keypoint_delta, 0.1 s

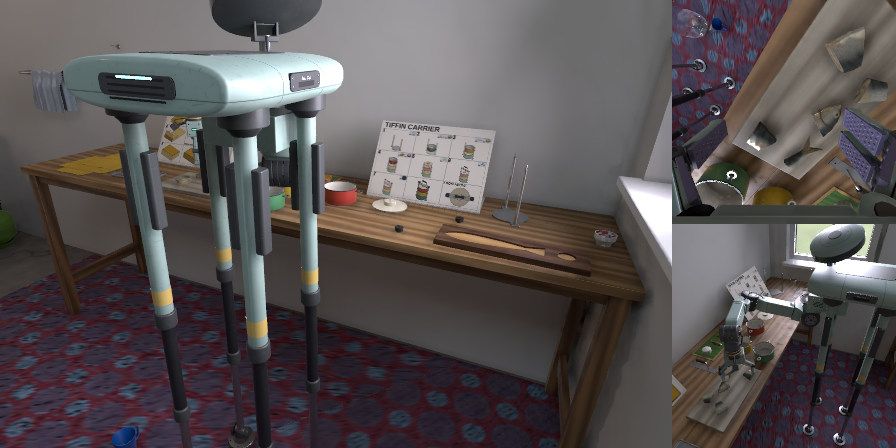R -499 414 1521, 0 100 0, -19 0 98, 120. Base. Camera 548, 1 40 92, 100 -2 0

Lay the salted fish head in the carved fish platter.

R500500501499500500501500500 B500500500
